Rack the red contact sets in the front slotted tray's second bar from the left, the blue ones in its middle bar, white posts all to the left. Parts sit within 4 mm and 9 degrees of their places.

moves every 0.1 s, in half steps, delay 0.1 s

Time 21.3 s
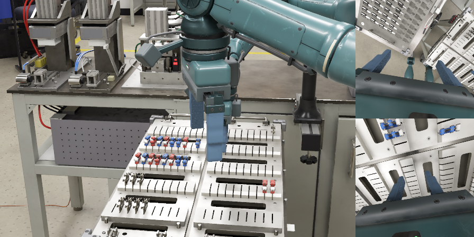C521 R520640572499600500517500599050e565556622 L508577435498600503480497598110e566544396

R425508608
R430510586
R439516561
R451528533
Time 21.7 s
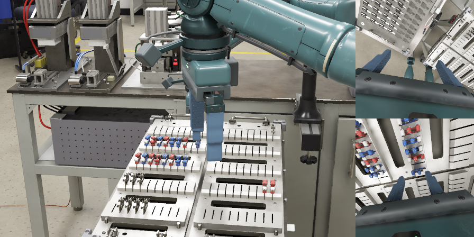C521 R505642592499600500517500599050e567557623 L508577435498600503480497598110e566544396

R466538513
R478532501
R488518498
R494508498
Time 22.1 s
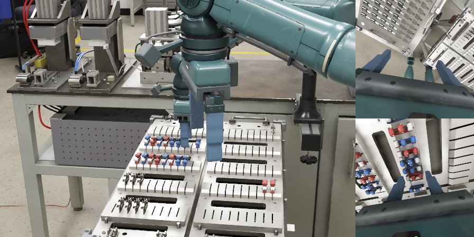C521 R498649595499600501517499599050e560559618 L508577435498600503480497598110e566544396

hold
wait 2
R500498500500500500460
R500500500500500500460
R500500500500500500460
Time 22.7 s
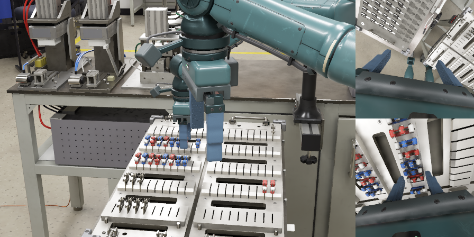C521 R498650595499600501517499599049e560560618 L508577435498600503480497598110e566544396

R500500500500500500460
hold
hold
R500490500
R500474500e506484506
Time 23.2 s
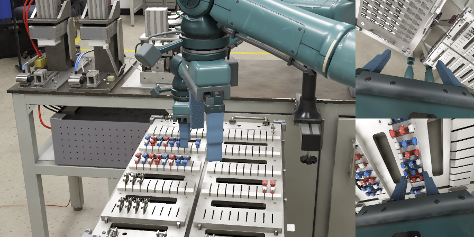C521 R498649595498600501517499599039e560560618 L508577435498600503480497598110e566544396

R500456500
R500442498
R508448480
R519468452
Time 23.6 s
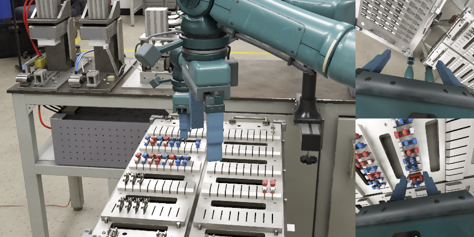C521 R498641595498600501517499599039e562556619 L508577435498600503480497598110e566544396

R532486419
R543492389
R551492375e471488477
R555494371
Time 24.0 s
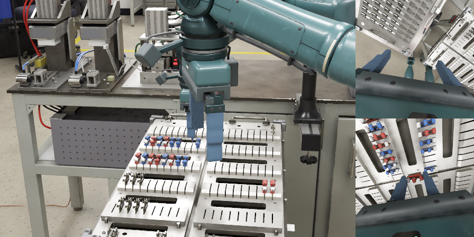C521 R504636579498600501517499599039e561555619 L508577435498600503480497598110e566544396

R555498373
R555504373
R557506375e443496443
R565508377e440496429
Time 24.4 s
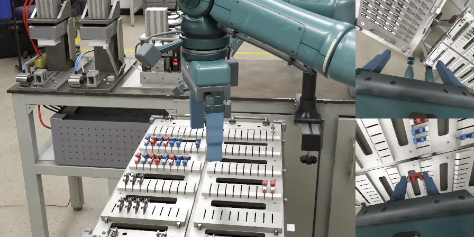C521 R516636552498600501517499599039e552553611 L508577435498600503480497598110e566544396

R568510396
R566514424
R555522457
R542534485
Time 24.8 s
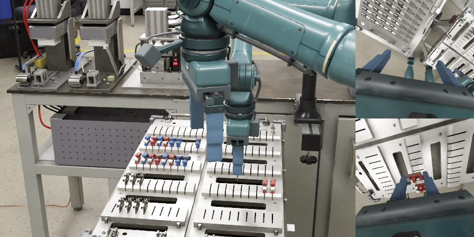C521 R530638530498600501517499599039e541554597 L508577435498600503480497598110e566544396

R530534501
R518524504
R510512504
hold
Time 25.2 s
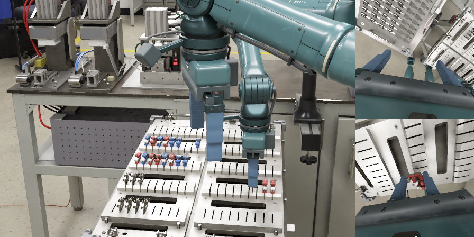C521 R537644528498600501517499599039e540558596 L508577435498600503480497598110e566544396

hold
hold
R504504504
R508508506
R510508508
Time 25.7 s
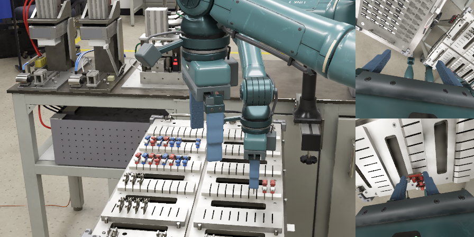C521 R538645529498600501517499599039e540558596 L508577435498600503480497598110e566544396

R508504508
R508504510
R508506510
R504504506
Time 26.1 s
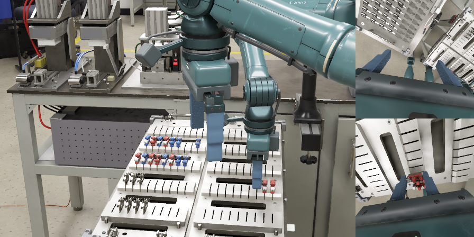C521 R539646530498600501517499599039e541559598 L508577435498600503480497598110e566544396

hold
hold
R498510502
R496518502
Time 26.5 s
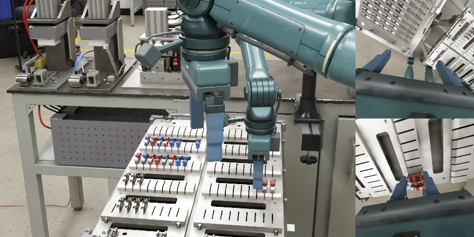C521 R540647531498600501517499599039e542559598 L508577435498600503480497598110e566544396

R496514502
R498506502500500502514
R498502500500500502511
R500502500
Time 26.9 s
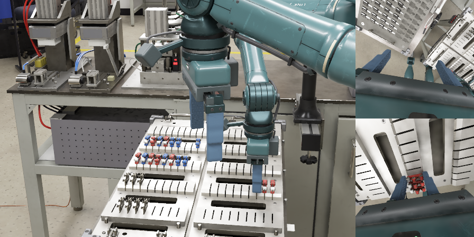C521 R539649531498600501517499599042e541560598 L508577435498600503480497598110e566544396

hold
R500496500
R498474500e502482504
R494454504e506470512
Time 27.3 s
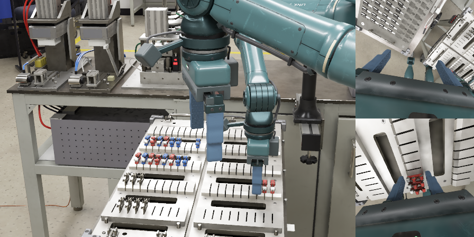C521 R539649531498600501517499599050e541561598 L508577435498600503480497598110e566544396

R477458521e517472522
R453474543
R426484564
R408486578
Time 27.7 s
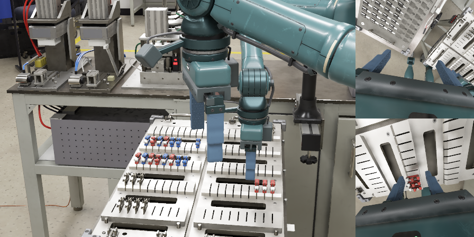C521 R534642536498600501517499599050e545555603 L508578435498600503480497598110e566544396

R402494584
R398502584
R396508580e504500504
R400510574e492500492
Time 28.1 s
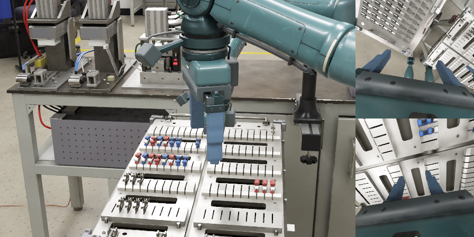C521 R514640553498600501517500599050e551555610 L508577435498600503480497598110e566544396

R413512558
R427516540
R445528523
R464538511
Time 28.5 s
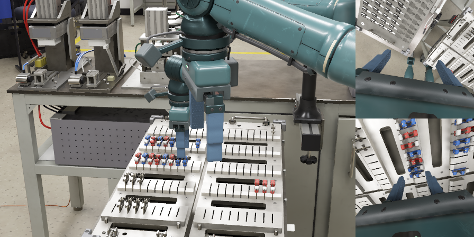C521 R495643566499600501517500599050e548556607 L508577435498600503480497598110e566544396

R480534504
R488520500
hold
R500502500
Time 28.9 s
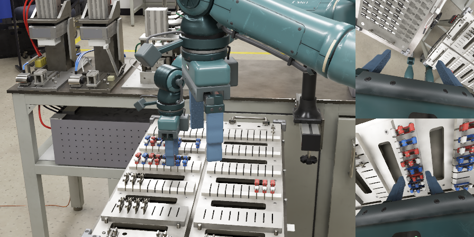C521 R489649568498600501517500599050e545560603 L508577435498600503480497598110e566544396

hold
hold
R500500500500500500460
R500500500500500500460
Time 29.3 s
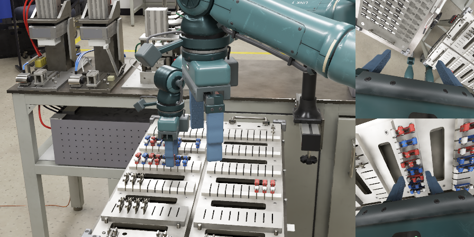C521 R489649568498600501517499599050e545560603 L508577435498600503480497598110e566544396

R500500500500500500460
R500500500500500500460
R500496500
R500482500
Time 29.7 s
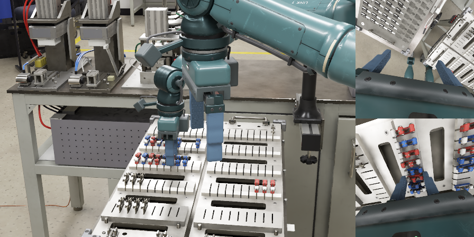C521 R489649568498600501517499599039e545560603 L508577435498600503480497598110e566544396

R502464500
R502446500
R504440494
R519454474
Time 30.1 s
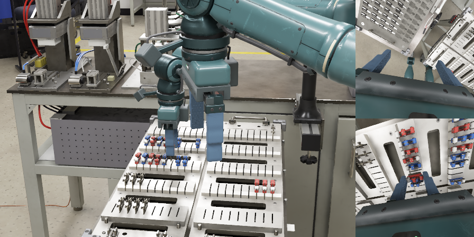C521 R489641568498600501516500599039e546557605 L508577435498600503480497598110e566544396

R539474451
R560486427e498480496
R574490412
R584496404
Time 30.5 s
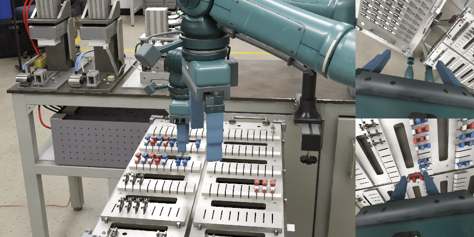C521 R499635556498600501517499599039e547553606 L508577435498600503480497598110e566544396

R586502404
R588508410
R588512420
R579516438
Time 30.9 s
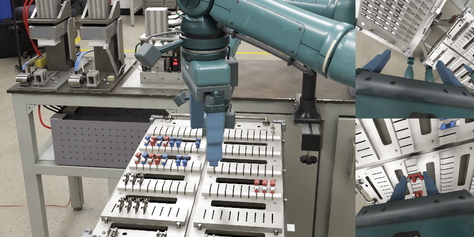C521 R518636536498600501517499599039e543552601 L508577435498600503480497598110e566544396

R567518458
R552528483e490506484
R536536499e496514494
R522530507e500514500
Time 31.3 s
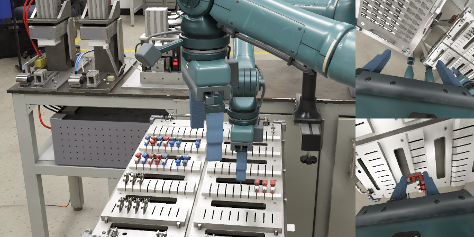C521 R531641529498600501516499599039e540553596 L508577435498600503480497598110e566544396

R512520506
R504508502
hold
R500500500
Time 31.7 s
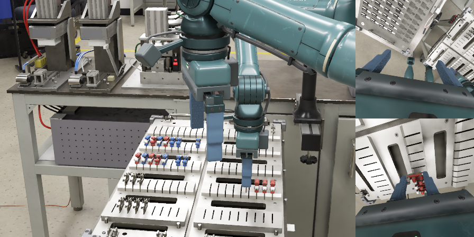C521 R533644529498600501517499599039e540555596 L508577435498600503480497598110e566544396

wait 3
R502504502
R506508504
R508508506
R508504508
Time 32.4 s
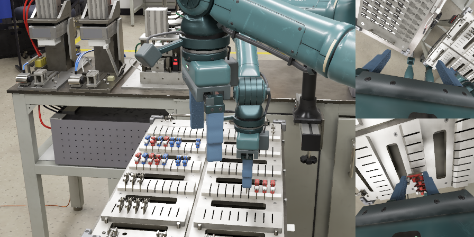C521 R534645530498600501517499599039e540556596 L508577435498600503480497598110e566544396

R508504508
R506504508
R504504506
R502502502
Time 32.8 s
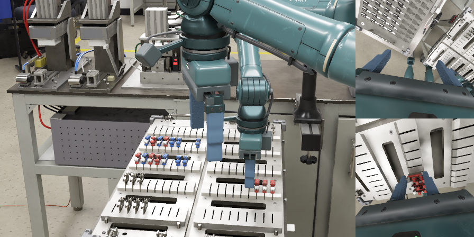C521 R535646532498600501517500599039e541556598 L508577435498600503480497598110e566544396

hold
hold
R498510502
R498518502
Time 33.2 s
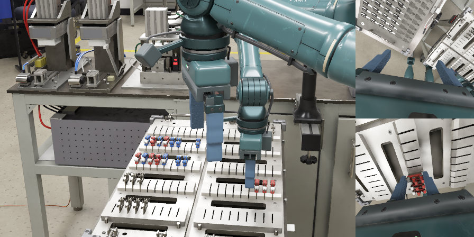C521 R535646532498600501517499599039e541557598 L508577435498600503480497598110e566544396

R496514502
R498506500500500500514
R498502500500500500511
hold
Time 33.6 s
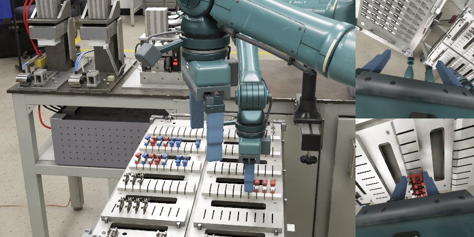C521 R535649532498600501517499599042e541558597 L508577435498600503480497598110e566544396

hold
R500496500
R500476500
R496456504500496500500
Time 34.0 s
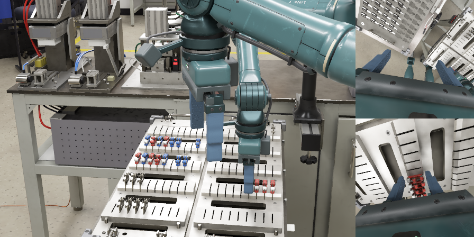C521 R535649532498600501516499599050e541558597 L508577435498600503480497598110e566544396

R484462514500472500500
R469478523500442500500
R455488535500416500500e514478516
R447490541500402500500
